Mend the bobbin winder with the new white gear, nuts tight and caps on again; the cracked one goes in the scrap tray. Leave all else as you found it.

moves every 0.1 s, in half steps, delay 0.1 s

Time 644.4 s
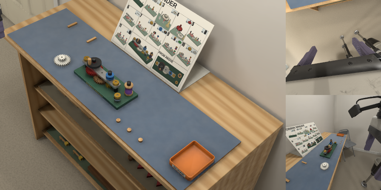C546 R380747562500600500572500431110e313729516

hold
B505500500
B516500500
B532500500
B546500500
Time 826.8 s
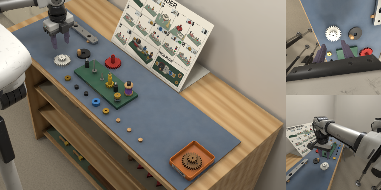C546 R434785587500600500573500568046e350735555

R499558502
R500550500
R500542500
R500534500
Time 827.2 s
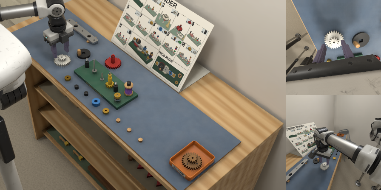C546 R433797588500600500573500568046e349741555

R503524500
R503518500
hold
hold
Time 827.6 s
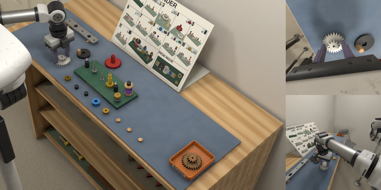C546 R434803588500600500573500568046e349744555

hold
R500500500
R500500500500500500496
hold
hold
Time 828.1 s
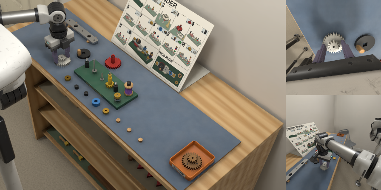C546 R434803588500600500573500568045e349744555

R502502501500500500496
hold
R500500500500500500496
hold
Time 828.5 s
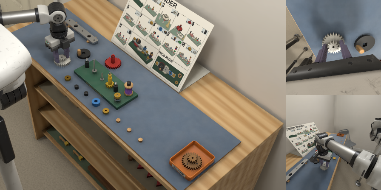C546 R434803588500600500573500568034e350744555

R500500500500500500496
R500500500
R500500500500500500496
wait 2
R502490501
R502480501
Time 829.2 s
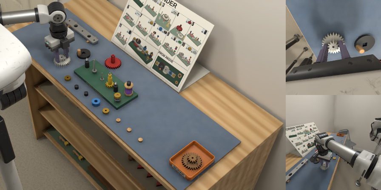C546 R434803588500600500573500568033e349744555

R500466500
R498456499
R499446502
R500438503
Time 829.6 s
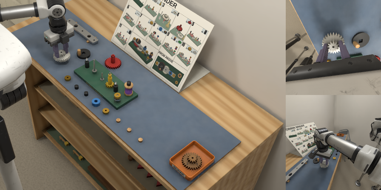C546 R434795588500600501573499568033e350740555

R504430501
R511428496
R528440481
R549456468
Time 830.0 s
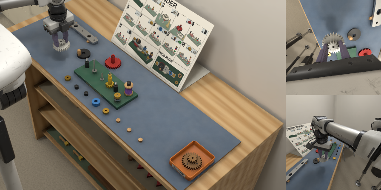C546 R435780588500600501573499568033e351733555

R561478460
R565492455
R565498452
R562498452
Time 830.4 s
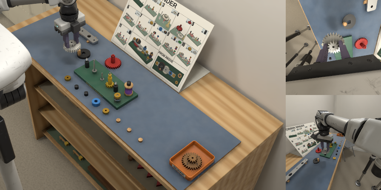C546 R448776579500600501573500568033e359728560

R563502454
R564504456
R564500456
R561496457e562496525
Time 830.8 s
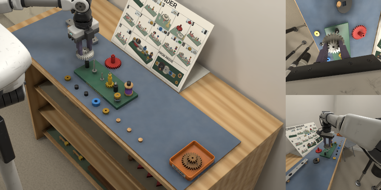C546 R462777569500600501573500568033e370726566

R558496460
R555500467
R543516476
R528530484
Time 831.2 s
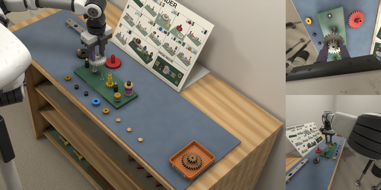C546 R474776562500600501573500568033e383724571

R515538491
R505538497
R501536498
R500530500
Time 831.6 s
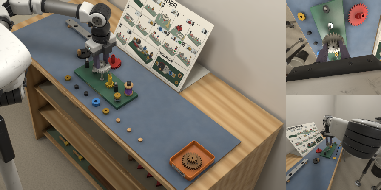C546 R477784560500600500573500568033e388727572

R501522498
R501516498
hold
hold
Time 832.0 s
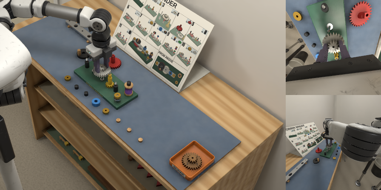C546 R477789560500600500573500568033e388729573

R500500500
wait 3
R500500497
R500502497
R501504498
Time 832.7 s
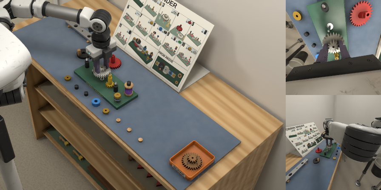C546 R477789559500600500573500568033e388730573

R500504500
R500504500
R500506500
R500506500
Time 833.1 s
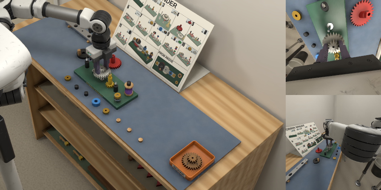C546 R477790559500600500573500568033e388730573

R500508500
R500508497
R500508497
hold
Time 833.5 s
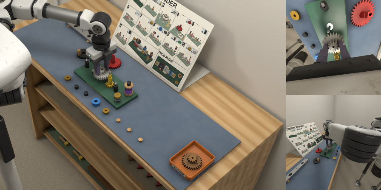C546 R477792559500600501573499568033e388731573

hold
hold
R500504497
R500510497
R501512496
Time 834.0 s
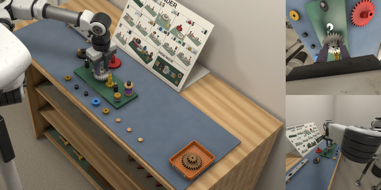C546 R477792559500600501573499568033e388731573

R501512496
R501510496
R500510497
R500510497
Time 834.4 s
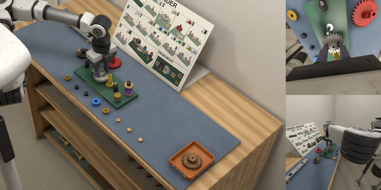C546 R477795559500600501573499568033e388732574

R500510497
R500508497
R501508496
R501508496
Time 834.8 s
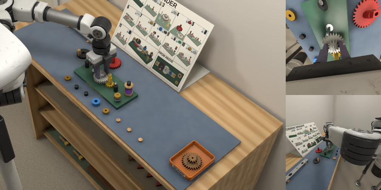C546 R477797559500600501573499568033e388733574

R501508496
R500506497
R500506497
hold
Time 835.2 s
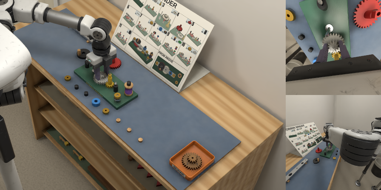C546 R477798559500600501573499568033e388734574

hold
hold
R500502497499500502514
R500502497499500502513
hold
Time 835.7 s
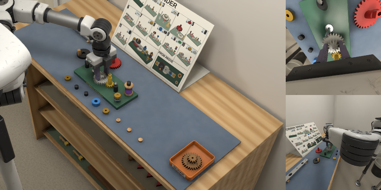C546 R477799559500600501573500568033e388734574

hold
hold
R500500500
hold
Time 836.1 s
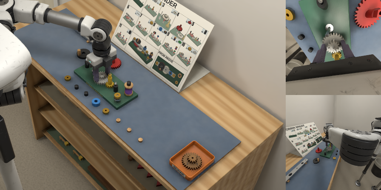C546 R477799559500600500573500568046e389734574

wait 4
R500500503
hold
R500500500
hold
R500498500
R500488500
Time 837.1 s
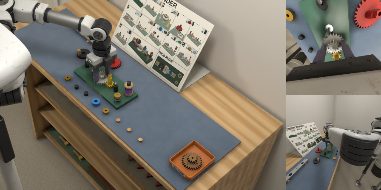C546 R477799559500600500573500568046e389734574

R500474500
R501460498
R501450498498500499503
R502442504
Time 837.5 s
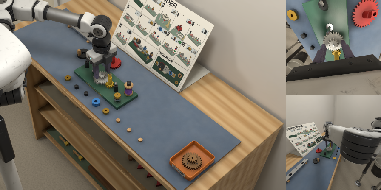C546 R477794559500600500573500568046e388732573

R504438514500500500496
R512452536
R520472558
R524490571500500500496
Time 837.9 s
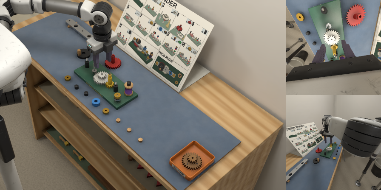C546 R479782563500600500573500568049e389726573

R523500576500500500496
R522508575
R523516570
R520530555
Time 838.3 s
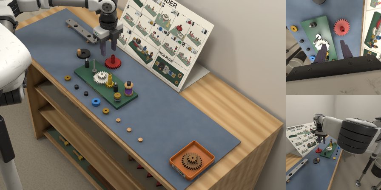C546 R483781578500600499573500568041e393727574

R514544537503500500496
R508550519
R503552505500500500496
R503546500
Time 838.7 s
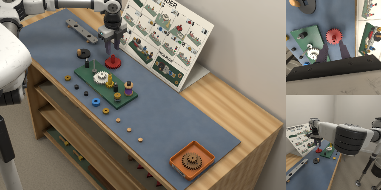C546 R486789587500600500573500568034e397732575

R501540498
R500534497
R498530499
R500522500
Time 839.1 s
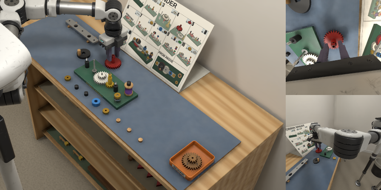C546 R487798587500600500573500568030e397736576

R500516500
R500508500
hold
hold
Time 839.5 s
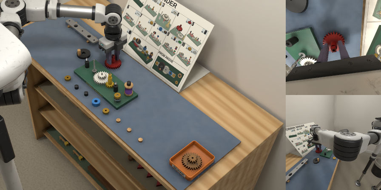C546 R487802587500600500573500568030e397738576

R499502502500500500496
R500506503
R500504503
hold
R500500500500500500496
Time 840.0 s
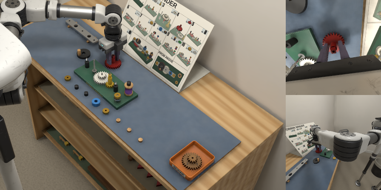C546 R487803587500600500573500568026e397738576

R500500500
R500500500500500500496
hold
R500500500500500500496
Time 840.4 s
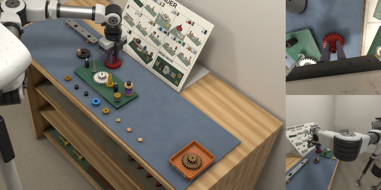C546 R487803587500600500573500568018e397738576

hold
R500500500500500500496
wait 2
R500492500500500500505
R500482500
R500468500
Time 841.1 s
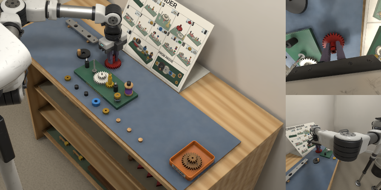C546 R487802587500600500573500568017e397738576

R502458501
R502448501
R501440498
R497432497
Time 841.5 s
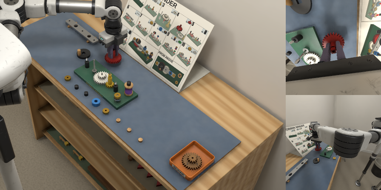C546 R487794587500600500573500568017e397734575

R492430494
R481440479
R469454465e468482492
R461472456
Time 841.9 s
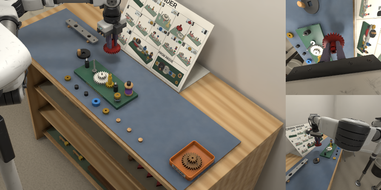C546 R485780585500600500573500568017e395726574

R458488456
R460498457
R462500458
R465500464
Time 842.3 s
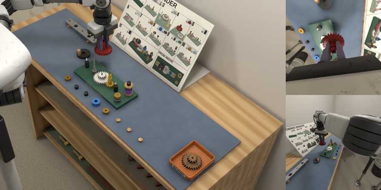C546 R477776576500600500573500568017e387725572

R471500469
R478504477
R483512483
R492516491
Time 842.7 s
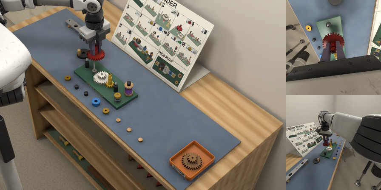C546 R470776569500600500573500568017e380725570

R497514497
R500508500
hold
hold
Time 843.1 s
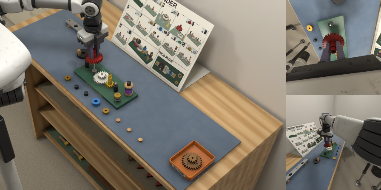C546 R469779568500600500573500568017e379726570

hold
R500502503
R500506503
R500508503
R499508502
R499508502
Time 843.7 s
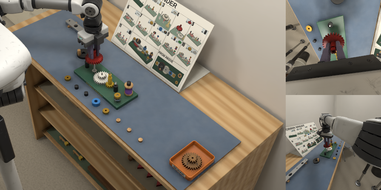C546 R469780568500600500573500568017e379727570

R498506499
R500508500
R502508501
R502508501
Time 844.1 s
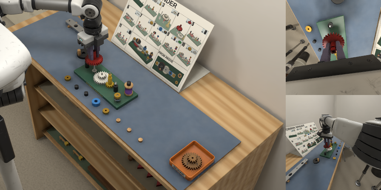C546 R469782568500600500573500568017e379727570

R499506502
R499506502
hold
hold
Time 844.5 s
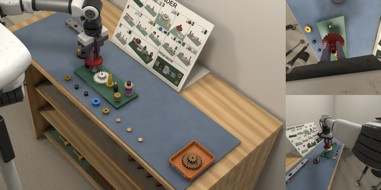C546 R469783568500600500573500568017e379728570

hold
R502506501
R503512503
R500518503
R500522503
